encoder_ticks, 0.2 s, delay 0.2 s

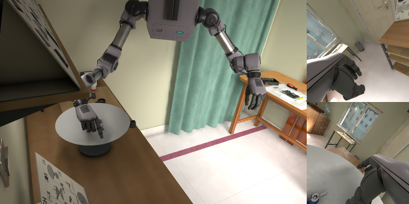R joints 29 19 68 59 -62 -55, 640 -315 178, 22 19 -96, 73 61 30, 71, tips 19 -13 123, 26 103 125, 5 44 74, -11 40 66, -27 38 59. L joints -1 43 124 27 -82 33, 461 420 307, 0 0 -100, -98 -20 0, 23, tips 15 -28 124, 22 -66 125, 5 -65 125, -11 -40 66, -27 -38 60. Torso joints 630. Base. Camera 1473 -64 857, -87 1 -50, -5 99 9
2375,2265,2822,2721,1339,1422,71,19,-13,123,26,103,125,5,44,74,-11,40,66,-27,38,59,2033,2535,3460,2350,1114,2421,23,15,-28,124,22,-66,125,5,-65,125,-11,-40,66,-27,-38,60,630,0,0,2048

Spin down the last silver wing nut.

2325,2321,2874,2778,1336,1423,68,14,-10,123,26,105,124,5,44,74,-12,40,65,-27,38,59,2031,2536,3461,2352,1114,2423,23,15,-28,124,22,-66,125,5,-65,125,-12,-40,66,-27,-38,60,630,0,0,2048
